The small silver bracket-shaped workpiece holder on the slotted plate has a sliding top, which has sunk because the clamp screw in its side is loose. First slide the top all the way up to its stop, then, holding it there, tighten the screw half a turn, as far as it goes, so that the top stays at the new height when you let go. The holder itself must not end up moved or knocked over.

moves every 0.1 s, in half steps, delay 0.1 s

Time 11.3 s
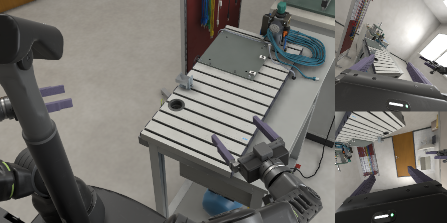C547 R533709429458513590410507457110e518645321 L418715469591514539541464416110e357676364

hold
Le508482507
Le520454521
Le529438530
Le533436537
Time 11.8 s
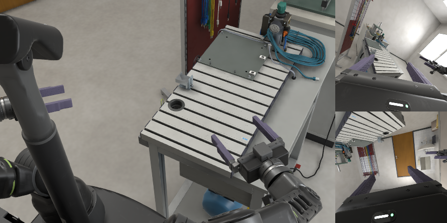C547 R533709429458513590410507457110e518646320 L418715469591514539541464416110e359671366

Le535438540
Le537442544
Le538446546
R499502507501498497460 L503500510500500500460e524466537
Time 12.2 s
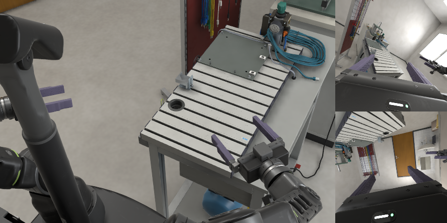C547 R533709429458513590410507457110e518645320 L418715469591514539541464416110e367657375

R499504519504496495460 L505502522499498503460e500490522
R495508541511494487460 L509504547499494507460e492498527
R492514567518490479460 L515506580500492509460e489492549
R492518583521488475460 L524508601499490512460e491490565
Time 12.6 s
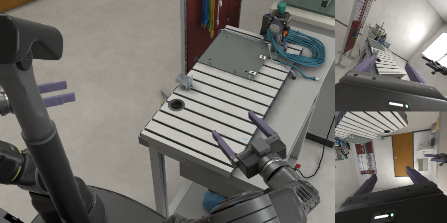C547 R532710435455510589413517454094e523644327 L419716477590517541544465418093e369653382

R492518588522488473460 L530508604499488514460
R492516588522488473460 L534508600499486514460
R494516587523486474460 L541506596500486513460
R493516585525486474460e529526598 L547506593500488513460
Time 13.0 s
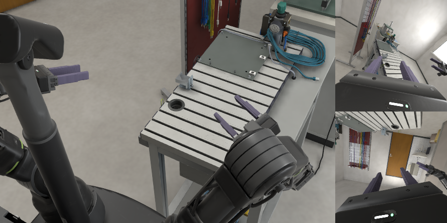C547 R530714455448506585424541450058e531643355 L426718499584527547554469422058e369650397

R493518585524488472462e537534571 L550506591500488513466
R495516584522488473500e540538558 L556504586500486513500
R495514584523488474500e540544554 L561506581500486513500
R496516583523488474500e541550548 L565506577499486512500
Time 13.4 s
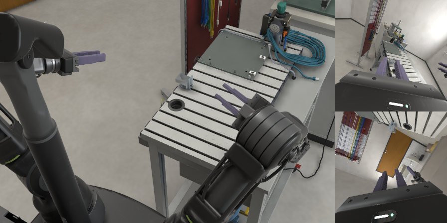C547 R528719475439504579441564452022e539650374 L438719519577535554563475427022e377645413

R495516584522488473500e542554546 L570506574500488513500
R494516582524488472500e534556548 L576506566500488513500
R495516582524488472500 L579506560500486513500
R494516582522488473500 L582508554500486513500
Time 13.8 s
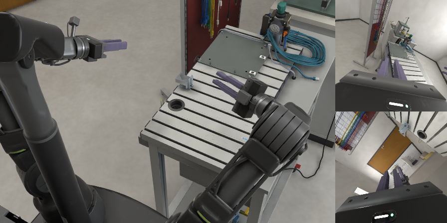C547 R527723494432503573461583460016e547662385 L455722535568543559571481432020e393642426

R490518584522488473500 L587508549500486513500
R489520583522488473500e501568563 L589508541500486513500e588502526
R489520583522488473500e499576559 L592508533499488514500
R486522582524490472500 L596508524499488516500
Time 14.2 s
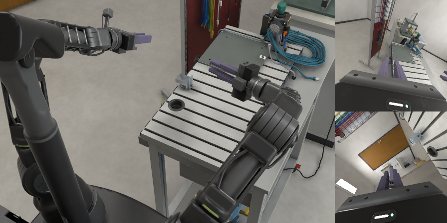C547 R524728513425506566483594472016e548677400 L474724546557550565579488439020e411643434

R481526580524490472500 L597512517501486515500
R478526570521490475500 L588514508500486513500
R479524554517492480500 L571516501501490511500
R480518535512496485500 L548516497502492508500
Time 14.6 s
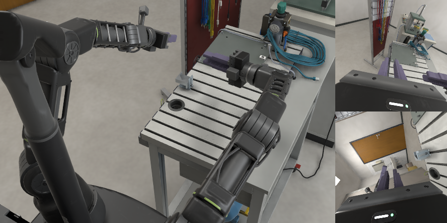C547 R520734530420510560503599487016e543696414 L494728549545556569585497447020e429646436

R485512519509498491500 L529510494
R493506508504500495500 L515504494499498503500
R496502502
L497500499
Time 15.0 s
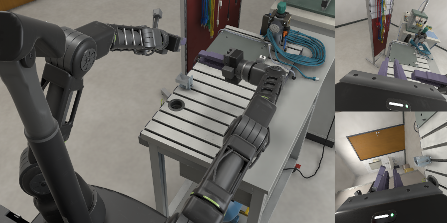C547 R517737534420512559510599492016e538707419 L500730549541558570586500449020e439648435

hold
hold
L499498498
R498496496
R497496495
